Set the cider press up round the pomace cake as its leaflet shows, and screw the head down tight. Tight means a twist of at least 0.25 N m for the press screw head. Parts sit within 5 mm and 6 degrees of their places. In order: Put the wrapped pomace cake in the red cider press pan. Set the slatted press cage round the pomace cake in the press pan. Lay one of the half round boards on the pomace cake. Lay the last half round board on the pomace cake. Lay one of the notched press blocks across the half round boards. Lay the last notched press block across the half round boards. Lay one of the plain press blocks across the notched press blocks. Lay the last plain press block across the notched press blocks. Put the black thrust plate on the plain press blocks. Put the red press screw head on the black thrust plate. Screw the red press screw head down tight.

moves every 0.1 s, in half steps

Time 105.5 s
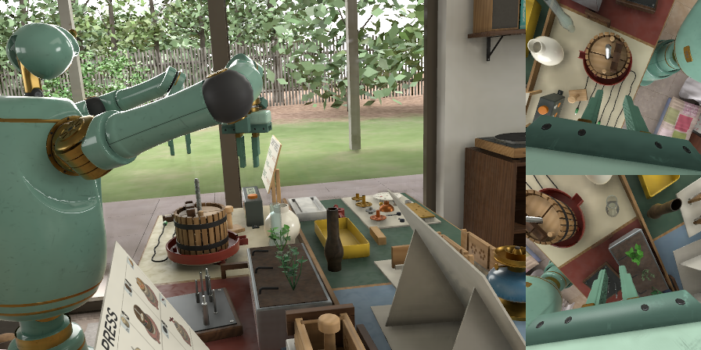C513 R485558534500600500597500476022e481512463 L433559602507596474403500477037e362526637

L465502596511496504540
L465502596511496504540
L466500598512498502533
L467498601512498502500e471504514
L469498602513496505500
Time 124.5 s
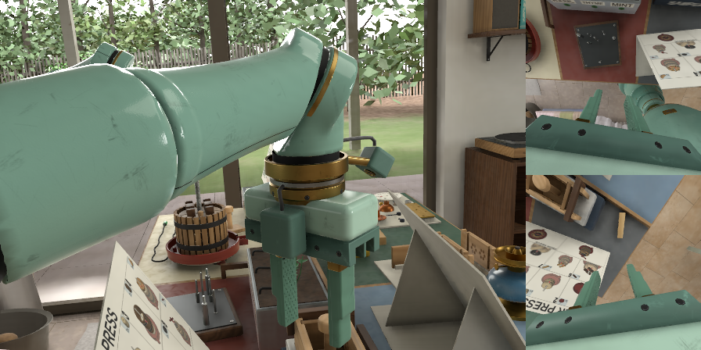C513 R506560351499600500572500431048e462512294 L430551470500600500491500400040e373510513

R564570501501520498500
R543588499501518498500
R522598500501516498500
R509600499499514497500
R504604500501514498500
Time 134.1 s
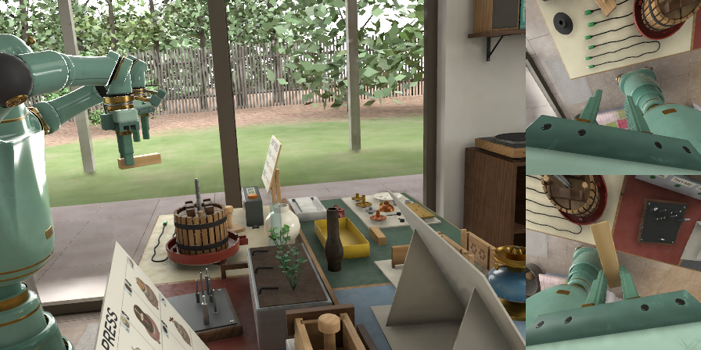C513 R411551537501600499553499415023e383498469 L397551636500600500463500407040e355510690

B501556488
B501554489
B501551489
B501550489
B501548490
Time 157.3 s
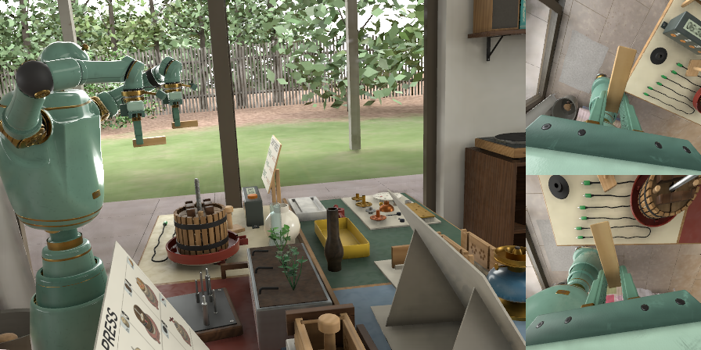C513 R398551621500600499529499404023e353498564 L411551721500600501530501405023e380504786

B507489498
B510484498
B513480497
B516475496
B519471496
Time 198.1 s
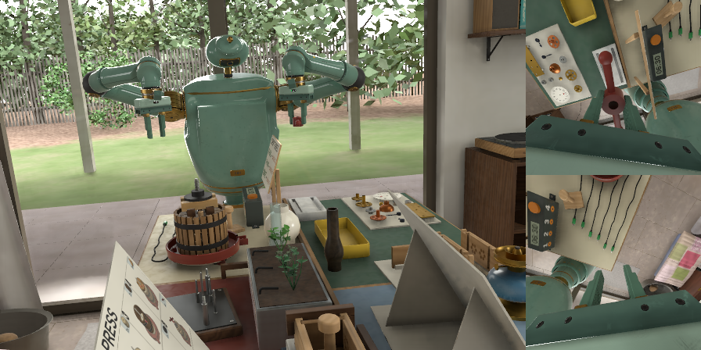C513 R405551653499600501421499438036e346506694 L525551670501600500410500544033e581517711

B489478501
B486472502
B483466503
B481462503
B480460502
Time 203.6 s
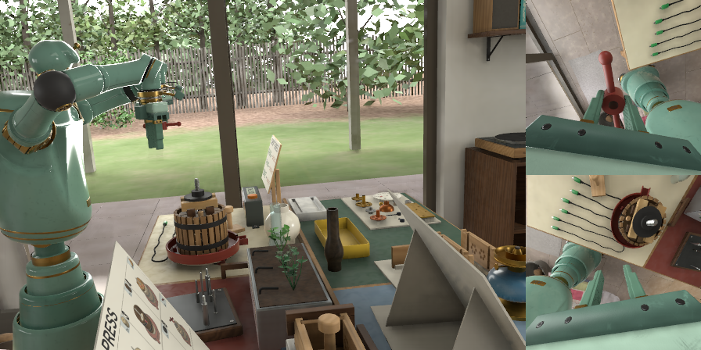C513 R417551593499600499564500423036e377505534 L397551712500600501458501409033e356517769

B501470535
B501474531
B501478526
B500481522
B500485518
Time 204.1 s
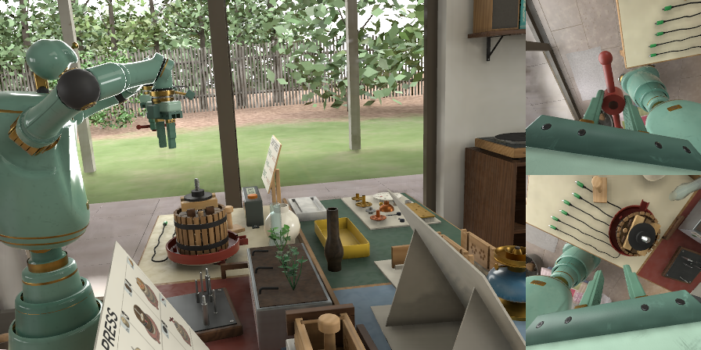C513 R425551593500600499571500430036e392505530 L393551710500600501468501405033e345517761

B500490512
B500494507
B500497502
B503495493
B507489479
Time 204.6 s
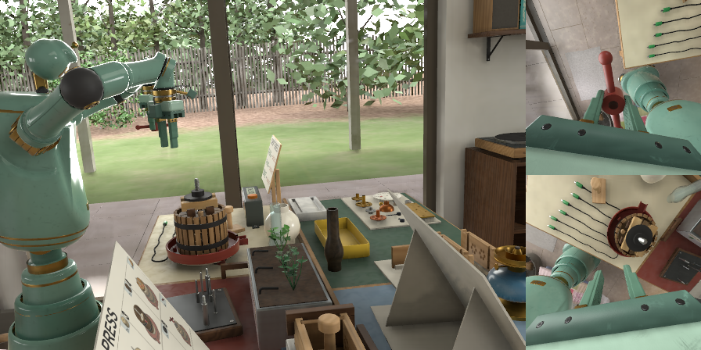C513 R426551592500600499572499431036e395505528 L392551708500600501469501405033e345517758

B511482464
B514475451
B517469441
B519465434
B520463430
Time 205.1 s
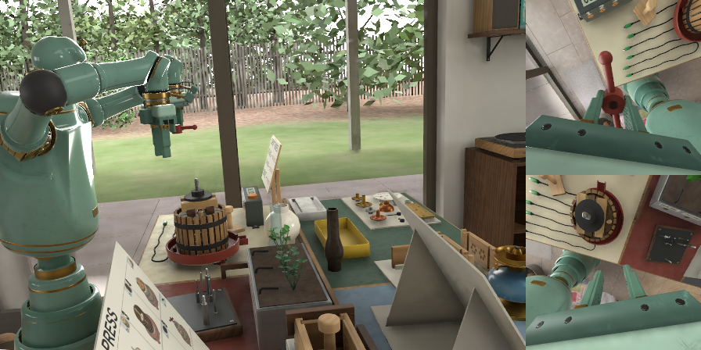C513 R428551552499600499555499417036e385505500 L421551673500600501449501414033e380517736

B520463431
B519466436
B517470442
B514475453
B510483467
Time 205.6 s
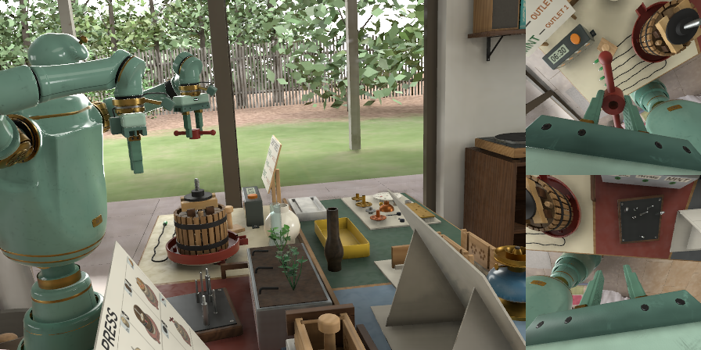C513 R422552513499600500536500407036e367506471 L440551633500600501432501427033e416517701

B506491482
hold
L497498507
hold
hold
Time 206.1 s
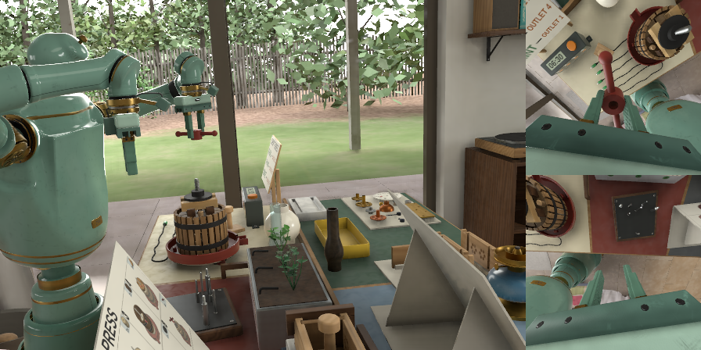C513 R421551510499600499534500406036e364506467 L442551630500600501430501428033e420517696

hold
hold
hold
L500498478
L503498452
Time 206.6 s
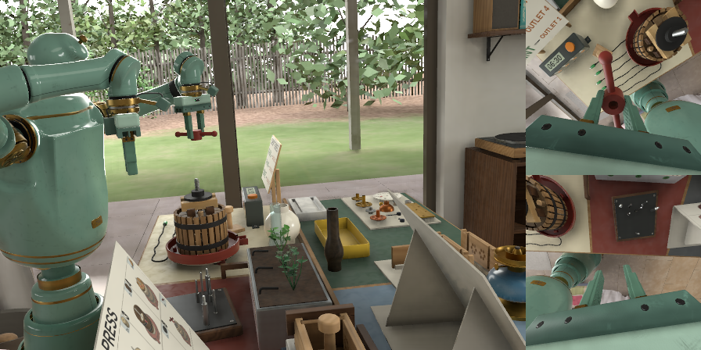C513 R421551511499600499534500406036e364505467 L442551627500600501430501428033e421517695

L506498429
L506500417
L507498410
L508498407e529500415
L507498404
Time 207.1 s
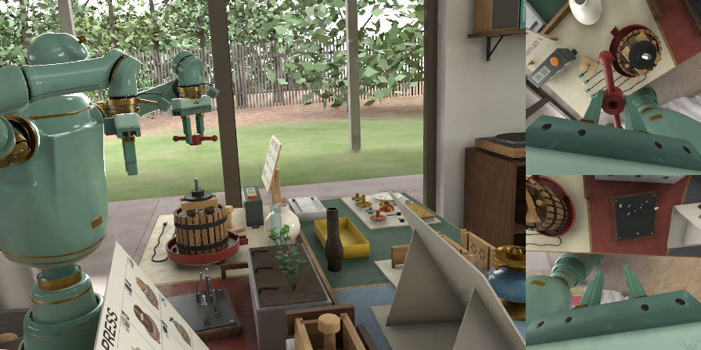C513 R421551510499600499534499406036e364505468 L444552603500600501430501428033e429514674

L508500402
L506506406
L505518414
L505542438e510542446
L503562465e511556472
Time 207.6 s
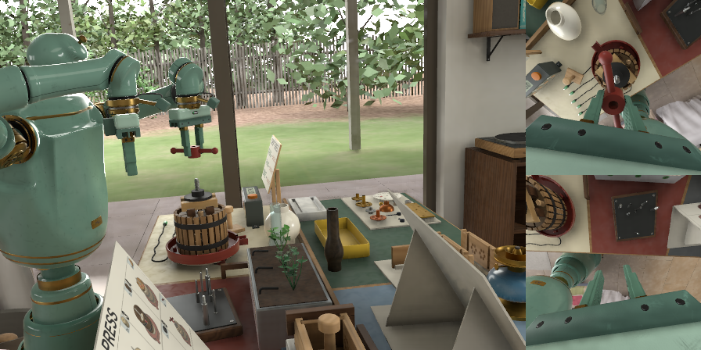C513 R421551510499600499534500406036e364506467 L446557582500600501430501428033e433517652

L499558485
L498542495498500499500
L498520499
L500504500
hold
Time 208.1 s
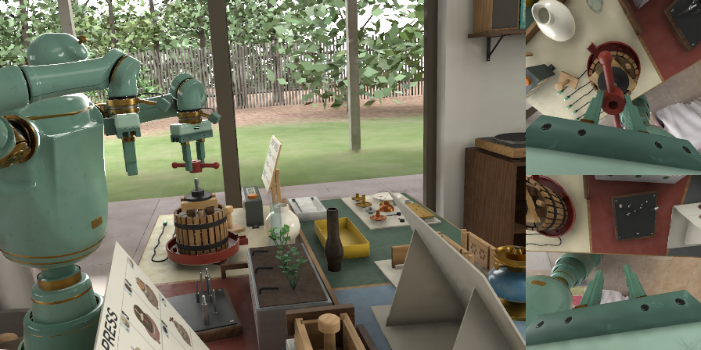C513 R421551510499600499534500406036e364506467 L446567580500600500430501428033e434525651

L497498501
L497500501
L497510501
L498522499
L498522499
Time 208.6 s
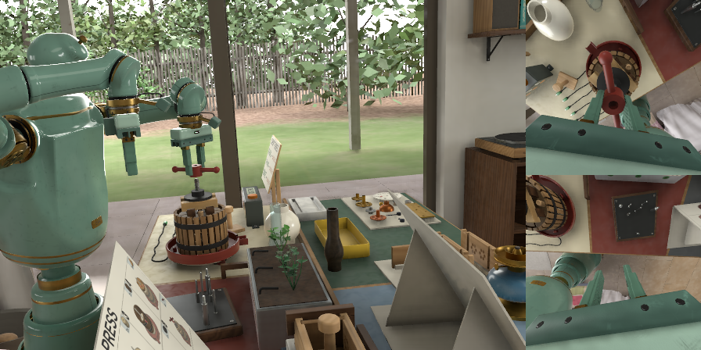C513 R421551510499600499534500406036e364506467 L446571580500600501430501428033e434527651

L497518501
L497516501
L497520501
L499526502
L499524502500504500500
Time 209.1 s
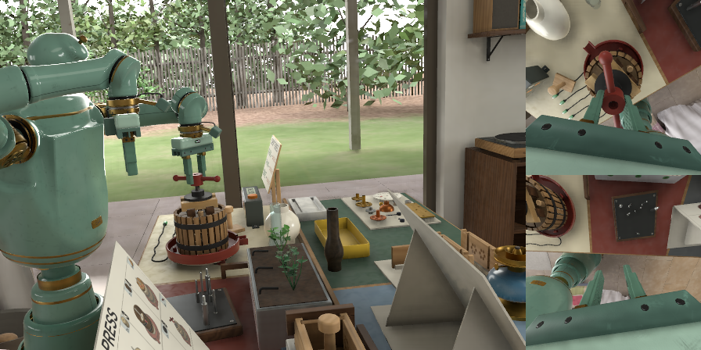C513 R421551510499600499534500406036e364506467 L446577580500600500430500429033e434531651

L497514501500520500500
L497506503500542500500
L497506501500566500500e500534496
L497506501500582500500
L497504501500590500500
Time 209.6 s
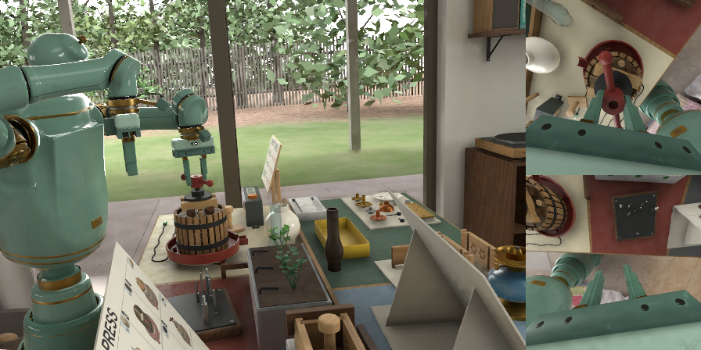C513 R421551510499600499534500406036e364506467 L446577580500600500403500476033e434538651

L497504501500594500500e495542490
L497504501500594500500
L499504502500594500500
L499504502500594500500e497516497
L497504501500594500500e500504500
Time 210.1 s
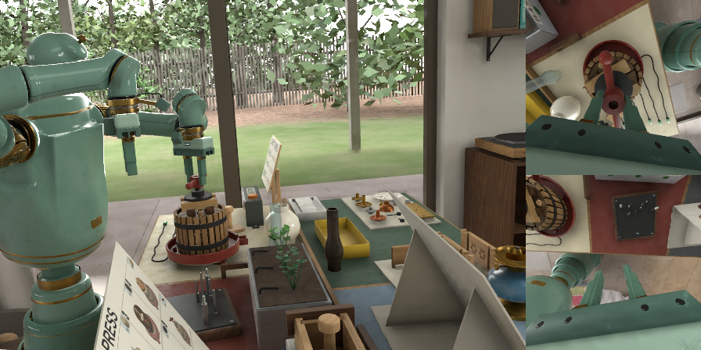C513 R421551510499600499534500406036e364505467 L445578580500600499421500561033e433545648

L499504502500590500500e499502502
L499504502500584500500
L499502502500566500500e500504500
L499502502500546500500
L499502502500526500500
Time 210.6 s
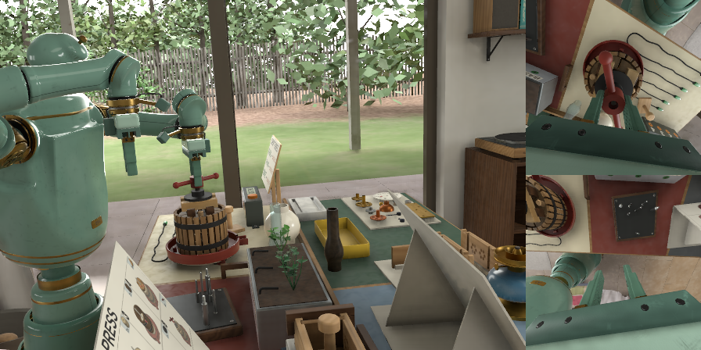C513 R421551510499600499534500406036e364506467 L445578580500600500471500596033e433545648

hold
hold
L499504502500500500517
hold
hold
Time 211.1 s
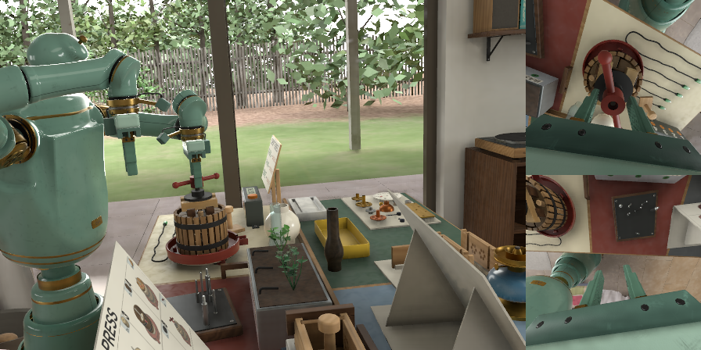C513 R421551510499600499534500406036e364506467 L445578581500600500472500596050e433546648

hold
L498496499
L498478499
L496460505
L485460522
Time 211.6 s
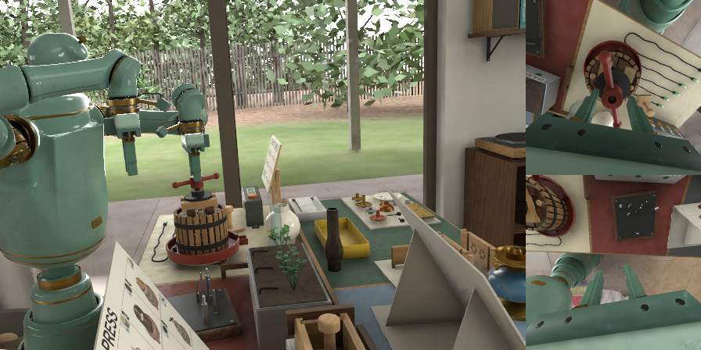C513 R421551510499600499534500406036e364506467 L445573581500600500472500596050e434542649

L475470537e504460545
L470482540e503462548
L470494538500500500500
L481500521
hold
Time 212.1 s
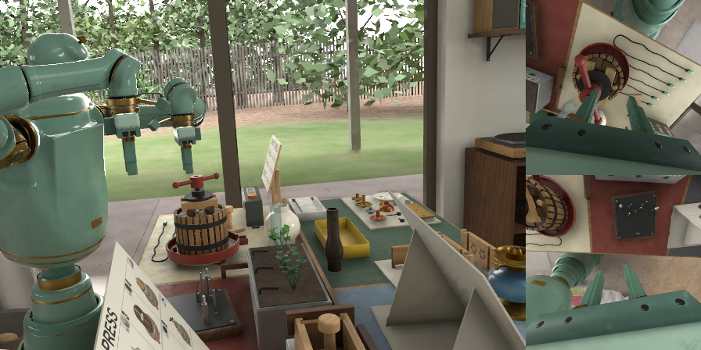C513 R421551510499600499534500406036e364506467 L439570589500600499472501596050e434536659

hold
L499498502502500501460
L499498502500500500460
L500500500500500500462
hold
